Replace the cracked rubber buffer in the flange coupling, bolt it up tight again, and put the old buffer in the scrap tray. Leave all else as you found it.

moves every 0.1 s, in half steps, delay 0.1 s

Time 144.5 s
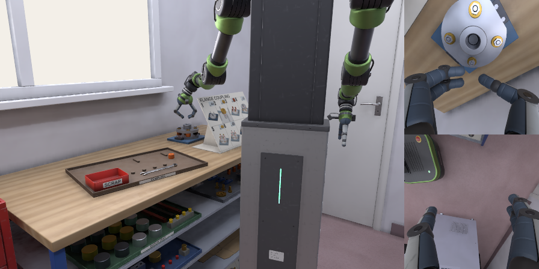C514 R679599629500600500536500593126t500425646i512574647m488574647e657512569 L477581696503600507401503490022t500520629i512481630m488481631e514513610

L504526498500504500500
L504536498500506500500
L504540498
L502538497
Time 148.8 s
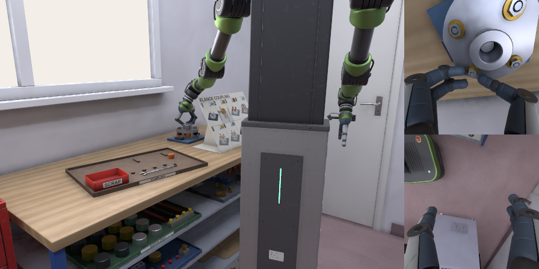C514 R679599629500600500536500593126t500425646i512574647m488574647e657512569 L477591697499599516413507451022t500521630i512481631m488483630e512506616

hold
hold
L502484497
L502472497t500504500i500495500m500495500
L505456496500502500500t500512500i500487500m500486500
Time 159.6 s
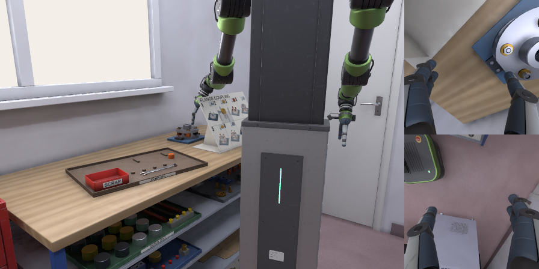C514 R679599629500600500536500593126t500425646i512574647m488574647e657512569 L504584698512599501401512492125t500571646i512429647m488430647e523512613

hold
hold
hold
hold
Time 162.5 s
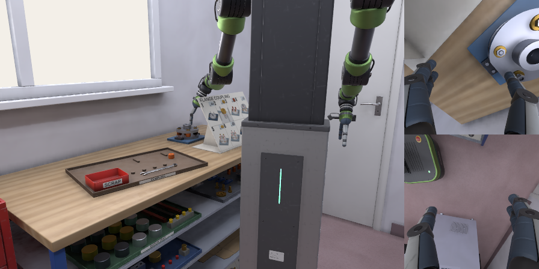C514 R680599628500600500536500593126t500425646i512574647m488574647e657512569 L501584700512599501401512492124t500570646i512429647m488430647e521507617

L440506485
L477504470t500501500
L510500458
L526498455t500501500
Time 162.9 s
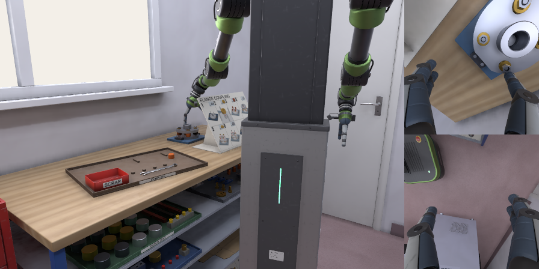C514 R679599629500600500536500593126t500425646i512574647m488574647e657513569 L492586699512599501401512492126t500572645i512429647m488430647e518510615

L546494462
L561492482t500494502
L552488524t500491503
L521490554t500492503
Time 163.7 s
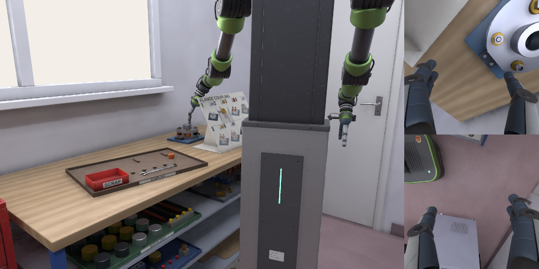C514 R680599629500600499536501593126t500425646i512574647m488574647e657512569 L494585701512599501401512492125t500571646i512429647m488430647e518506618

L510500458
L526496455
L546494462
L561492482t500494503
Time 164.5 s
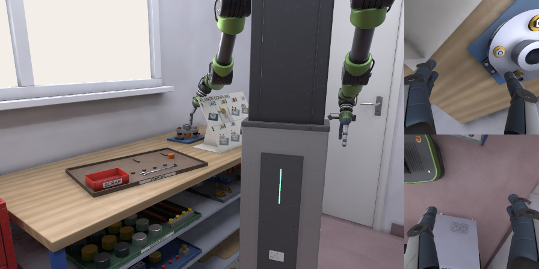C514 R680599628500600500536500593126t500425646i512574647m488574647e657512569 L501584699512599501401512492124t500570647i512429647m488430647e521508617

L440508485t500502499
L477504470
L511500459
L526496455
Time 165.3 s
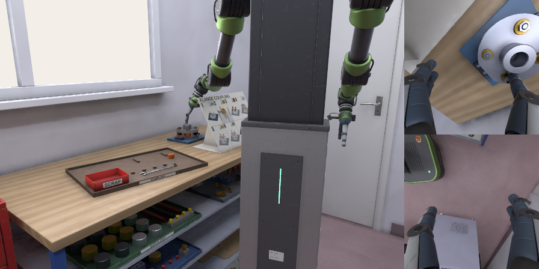C514 R679599628500600500536500593126t500425646i512574647m488574647e657512569 L499585694512599501401512492126t500573645i512429647m488430647e522515610

L467496548t500499501
L431502518t500501500
L440508485
L477504470
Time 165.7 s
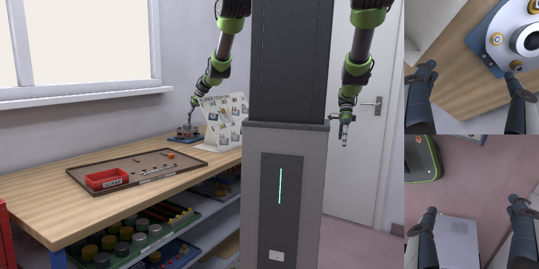C514 R680599629500600499536500593126t500425646i512574647m488574647e657512569 L494585701512599501401512492125t500572646i512429647m488430647e517506618

L510500458
L526496455
L545494463t500498500
L561490486t500495502
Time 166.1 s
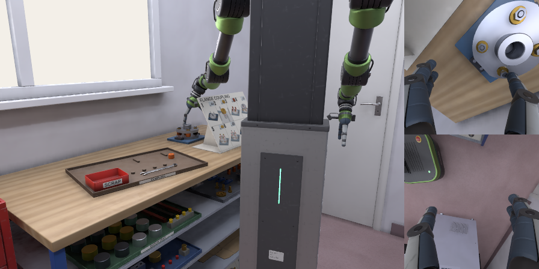C514 R679599628500600500536500593126t500425646i512574647m488574647e657512569 L493585695512599501401512492126t500576644i512429647m488430647e519515610

L551488525t500494502
L518490554
L465496546t500499500
L430504517t500501500
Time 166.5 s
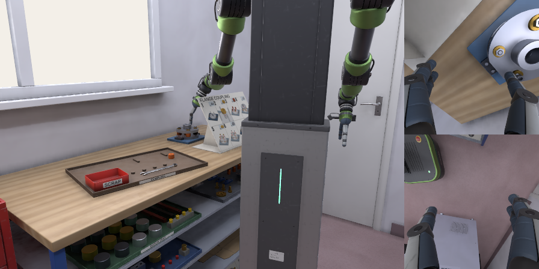C514 R680599629500600500536500593126t500425646i512574647m488574647e657512569 L500584699512599501401512492124t500571646i512429647m488430647e521508617

L440508485
L477504470
L511500459
L526496455
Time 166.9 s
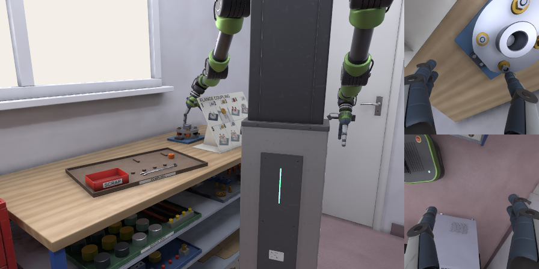C514 R679599629500600500536500593126t500425646i512574647m488574647e657512569 L492585698512599501401512492126t500574645i512429647m488430647e518510614

L545494463t500498500
L563490483
L562488509t500494502
L546490525t500497501
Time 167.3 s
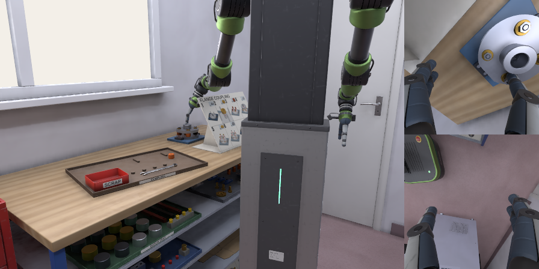C514 R680599628500600500536500593126t500425646i512574647m488574647e657512569 L501584694512599501401512492126t500572645i512429647m488430647e522515609

L526492523t500499500
L512494514t500501500
hold
hold
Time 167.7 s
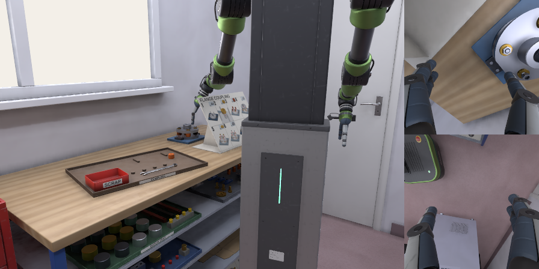C514 R679599629500600500536500593126t500425646i512574647m488574647e657512569 L504584698512599501401512492125t500572646i512429647m488430647e523512613

hold
hold
hold
hold
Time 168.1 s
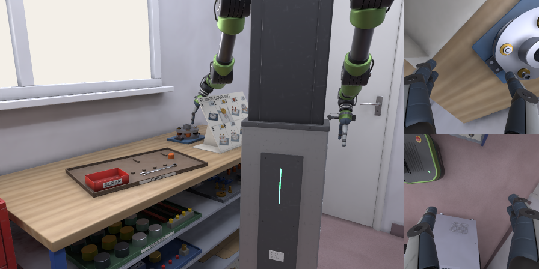C514 R679599629500600500536500593126t500425646i512574647m488574647e657512569 L504584698512599501401512492126t500572646i512429647m488430647e523512613

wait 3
Lt500501500m500499500
Lt500502500i500498500m500498500
Lt500502500m500497500
Lt500502500i500498500
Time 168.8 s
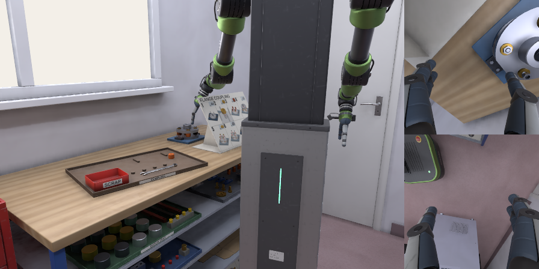C514 R679599629500600500536500593126t500425646i512574647m488574647e657512569 L504584698512599501401512492126t500575646i512426647m488426647e523512613

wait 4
L498492496t500491500i500508500m500508500
L495488497502498501500t500488500i500512500m500512500
L485484497502492501500t500489499i500510499m500511499
L478482497502488504500t500490499i500509499m500510499
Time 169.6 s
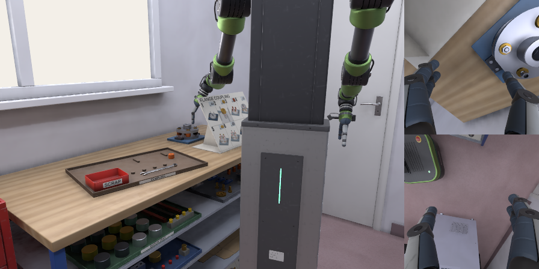C514 R679599629500600500536500593126t500425646i512574647m488574647e657512569 L503582698512599502401512491110t500564646i512437647m488438647e523513613

L471484497502484504500t500489500i500510500m500511500
L466486496504482505500t500488500i500511500m500512500
L462490495505480503500t500488500i500512500m500512500
L462494495505480503500t500488500i500511500m500512500
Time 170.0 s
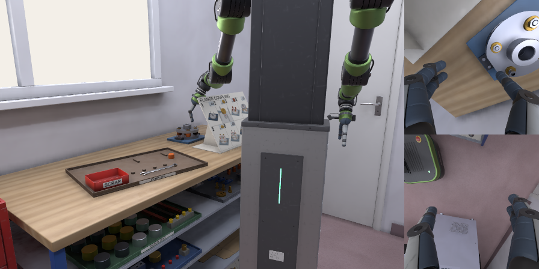C514 R679599629500600500536500593126t500425646i512574647m488574647e657512569 L496580698509599505403510479080t500549645i512451647m488453647e521512613

L462496495505480503500t500488500i500512500m500512500
L462498495505480503500t500488500i500512500m500512500
L460498494504480505500t500488500i500512500m500512500
L461498493504480505500t500488500i500512500m500512500
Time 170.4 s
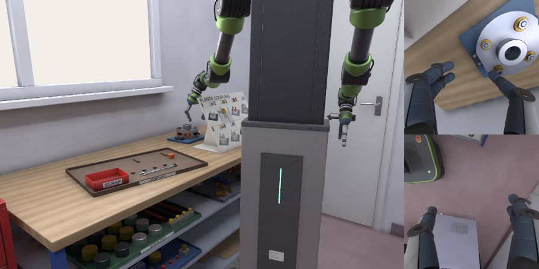C514 R679599629500600500536500593126t500425646i512574647m488574647e657512569 L489580698506599509406508468051t500534646i512465647m488467647e518511613

L463498494504480505500t500488500i500512500m500512500
L463498494505480503500t500488500i500512500m500512500
L463498494505480503500t500496499i500503499m500503499
L463498494505482503500t500487496i500510497m500510497
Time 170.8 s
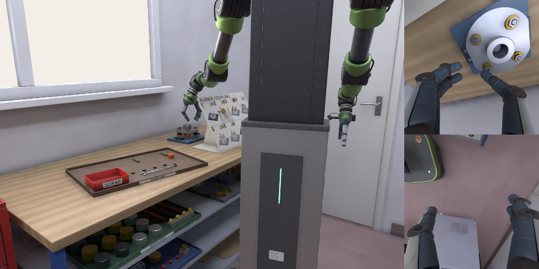C514 R679599629500600500536500593126t500425646i512574647m488574647e657512569 L484581697503599511409507459029t500523645i512476647m488478647e516510614

L466498493504482505500t500499500i500502500m500501500
L469498493504482505500t500489497i500509498m500509498
L475498495502486504500t500503502i500500501m500500501
L482498495503490502500t500495499i500504499m500504499
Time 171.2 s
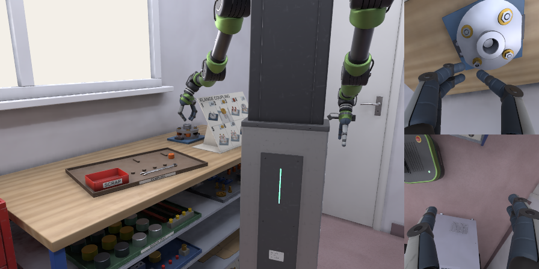C514 R679599629500600500536500593126t500425646i512574647m488574647e657512569 L478581697499599513414506450015t500515643i512482645m488484645e513509615

Lt500505502i500499502m500497502
Li500499501m500498501
L501496496
hold
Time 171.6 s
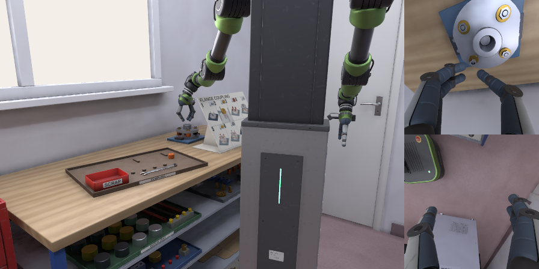C514 R679599629500600500536500593126t500425646i512574647m488574647e657512569 L476581697499599514415506448021t500520645i512481647m488481646e513508615

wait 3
L501498496497504500500
L501500496497510500500
L502502497494520501500
L504504498493530503500
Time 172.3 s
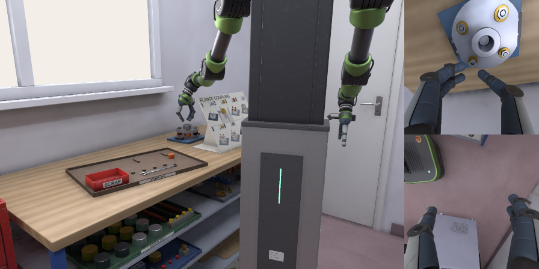C514 R679599629500600500536500593126t500425646i512574647m488574647e657512569 L476581697499599512411505454022t500520645i512481647m488481646e513508615

L504504498491538503500
L504506498489542502500
L502508497489544502500
L502508497489544502500
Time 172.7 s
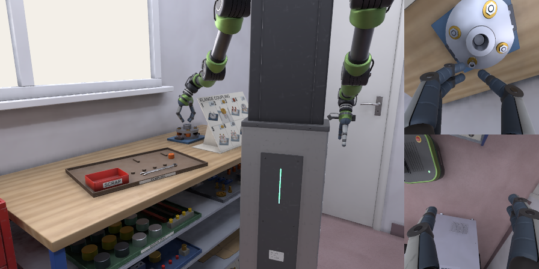C514 R679599629500600500536500593126t500425646i512574647m488574647e657512569 L477583697500600506404502474022t500520645i512481647m488481646e513508615

L502510497492542501500
L504510498492536501500
L505516496494528501500
L503518495496520502500
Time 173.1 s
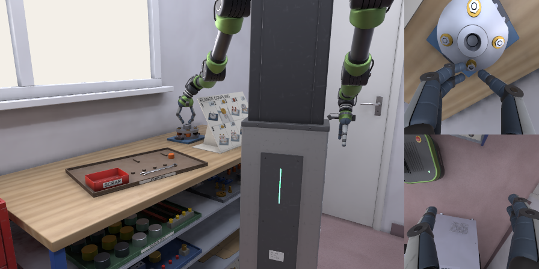C514 R679599629500600500536500593126t500425646i512574647m488574647e657512569 L477585697500600501400500496022t500520645i512481647m488481646e514509614

L502518497
L501514496
hold
L501500496500500500500
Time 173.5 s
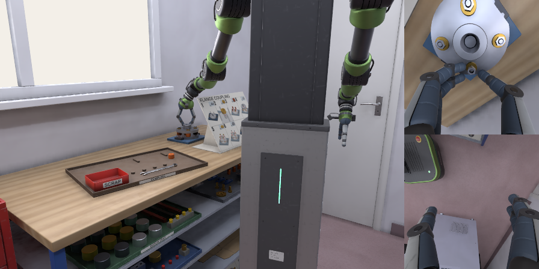C514 R679599629500600500536500593126t500425646i512574647m488574647e657512569 L477588697500600500400500500022t500520645i512481647m488481646e514509615

hold
Lt500496500i500504500m500504500
Lt500495500i500505500
Lt500495500i500505500m500504500
Lt500495500i500505500m500505500
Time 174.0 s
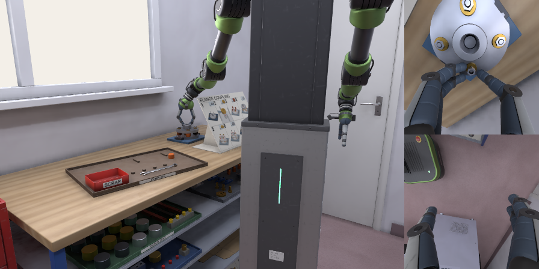C514 R679599629500600500536500593126t500425646i512574647m488574647e657512569 L477588697500600500400500500015t500516645i512484647m488484646e514508615

Lt500495500i500505500
Lt500495500i500505500m500505500
Lt500501500i500501500m500505500
Lt500501499i500500499m500505500
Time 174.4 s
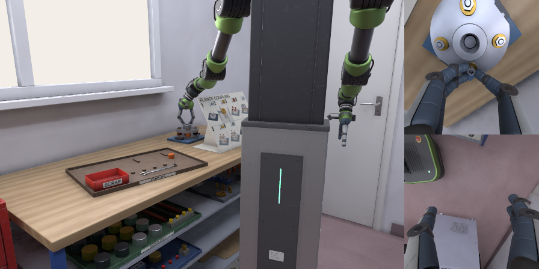C514 R679599629500600500536500593126t500425646i512574647m488574647e657512569 L477588697500600500400500500007t500513646i512487647m488490647e514508615

Lm500505500
Lt500499500i500502500m500500499
Lt500495499i500505499m500502499
Lt500491497i500508498m500504498
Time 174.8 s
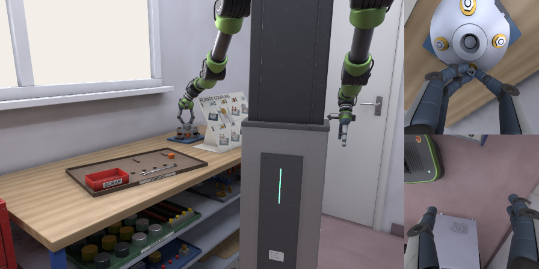C514 R679599629500600500536500593126t500425646i512574647m488574647e657512569 L477588697500600500400500500006t500513645i512487647m488493646e514508615

Lt500489495i500510496m500506497
L502494497
L502490497t500494498i500508497m500501500
L502480497t500498500i500506498m500497502
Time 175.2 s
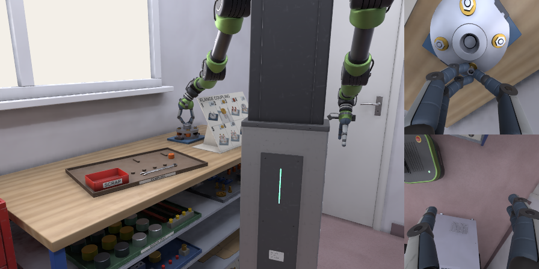C514 R679599629500600500536500593126t500425646i512574647m488574647e657512569 L477588697500600500400500500000t500510644i512488647m488498643e514509615

L503470495
L502466494
L502470494
L501478496
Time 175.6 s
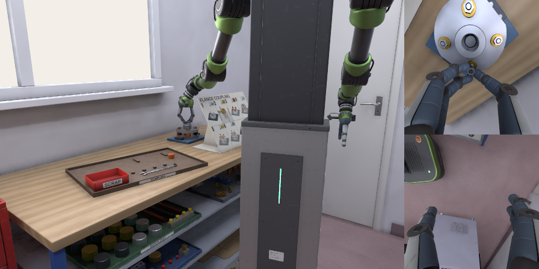C514 R679599629500600500536500593126t500425646i512574647m488574647e657512569 L477583697500600500400500500003t500512645i512488647m488496645e514510613

hold
hold
hold
hold
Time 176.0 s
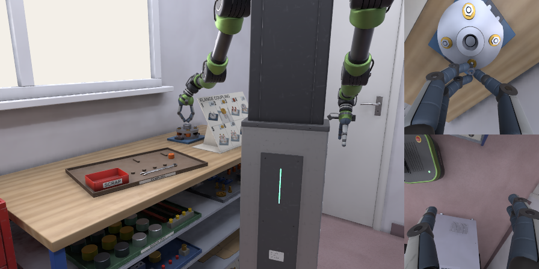C514 R679599629500600500536500593126t500425646i512574647m488574647e657512569 L477582697500600500400500500003t500512645i512488647m488495645e514511613

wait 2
L498492489500496500500
L494488481500492500500
L486482471500488500500
L484478464500486500500
L484478464500486500500
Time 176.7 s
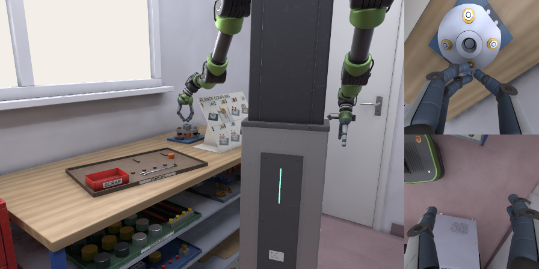C514 R679599629500600500536500593126t500425646i512574647m488574647e657512569 L475580693500600500400500495003t500512645i512488647m488495645e514513610

L487482466500488500500
L492488477
hold
hold
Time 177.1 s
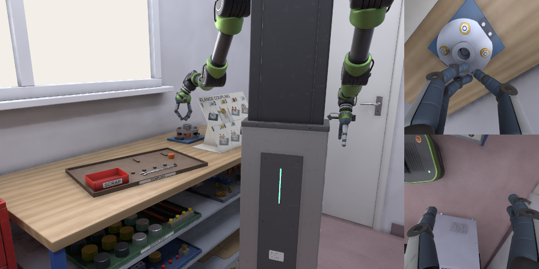C514 R679599629500600500536500593126t500425646i512574647m488574647e657512569 L473578689500600500401500489003t500512645i512488647m488495645e514516607

hold
hold
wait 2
B496501500
B485504500
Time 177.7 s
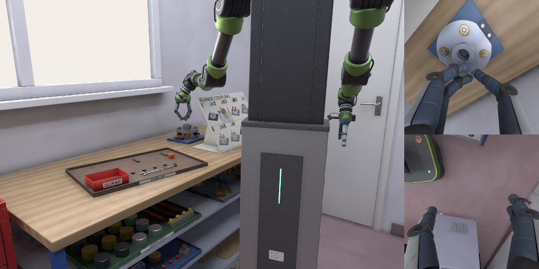C514 R679599628500600500536500593126t500425646i512574647m488574647e657512569 L473578689500600500401500489003t500512645i512488647m488495645e513516607

B470509500
B457513500
B448516500
B445517501
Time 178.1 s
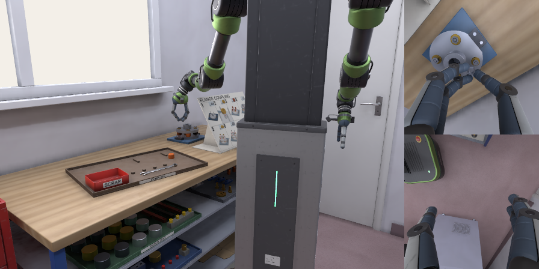C514 R672599619500600499536501593126t500425646i512574647m488574647e646514555 L466578679499600499401499489003t500512645i512488647m488495645e503517593

B449516501
B459512500
B473508500
hold
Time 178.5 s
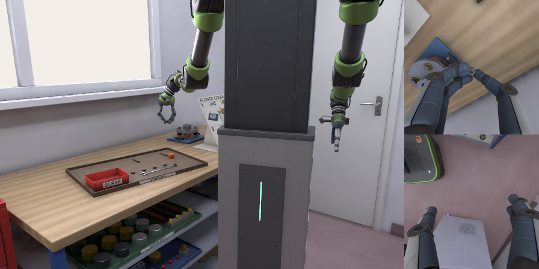C514 R657598600501600500536500593126t500425646i512574647m488574647e635511542 L451578661500600500401500489003t500512645i512488647m488495645e492515580

hold
hold
hold
hold
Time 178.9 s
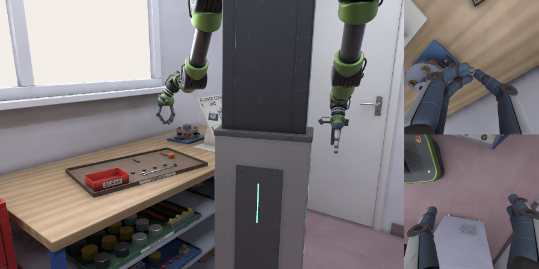C514 R658599602500600499536501593126t500425646i512574647m488574647e635512542 L452578662499600499401499489003t500512645i512488647m488495645e492516580

hold
hold
hold
hold
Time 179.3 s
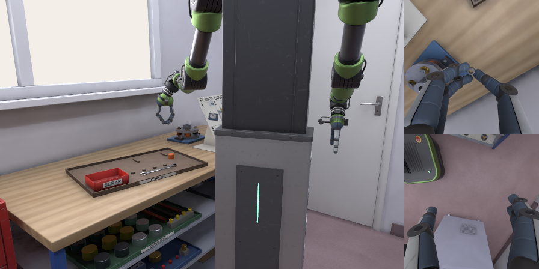C514 R657598600500600500536500593126t500425646i512574647m488574647e635512541 L451578660500600500401500489003t500512645i512488647m488495645e491516579

hold
hold
hold
L499498492
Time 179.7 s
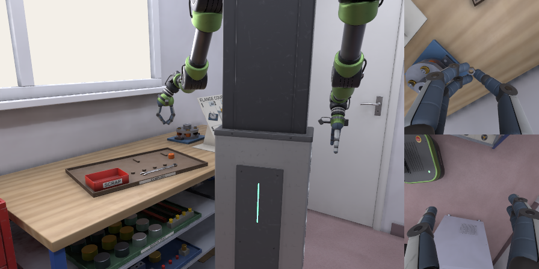C514 R658599601500600499536500593126t500425646i512574647m488574647e635512541 L451578661500600500401500489003t500512645i512488647m488495645e492516579

L495504482
L493514468
L487530442
L480544420
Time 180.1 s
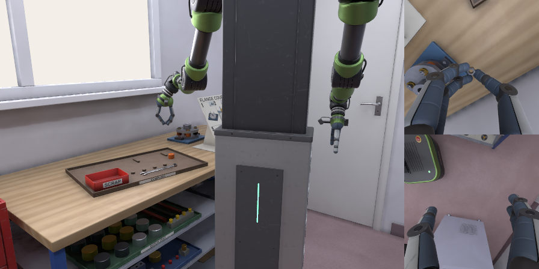C514 R657599601500600500536500593126t500425646i512574647m488574647e635512541 L450580658500600500401500489003t500512645i512488647m488495645e492519575

L477562414
L478574424
L485584448
L493588471
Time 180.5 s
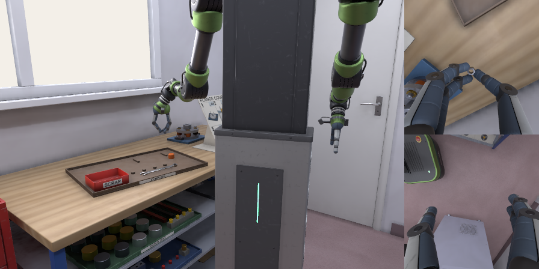C514 R657599601500600500536500593126t500425646i512574647m488574647e635512541 L446590645500600500401500489003t500512645i512488647m488495645e492526565

L499578487
L501562496t500496498i500507497
L501538498t500495498i500508497m500501499
L501520498t500496498i500506497
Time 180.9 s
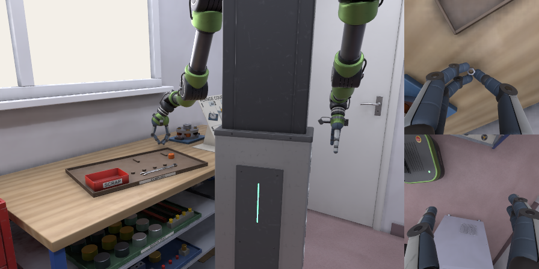C514 R657599601500600500536500593126t500425646i512574647m488574647e635512541 L446604643500600500401500489002t500511645i512488647m488495645e491525566

Lt500499500i500502500m500501500
Lt500501500i500499500m500498500
Lt500503500i500498500m500497501
Lt500504500i500497500m500495501
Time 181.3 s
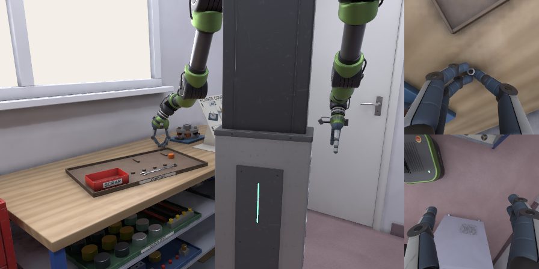C514 R657599601500600500536500593126t500425646i512574647m488574647e635512541 L446605643500600500401500489004t500512645i512487647m488496645e491525567

Lt500505500i500496500m500495501
Lt500507500i500492500m500489501
Lt500505500i500492499m500490500
Li500493499m500492500
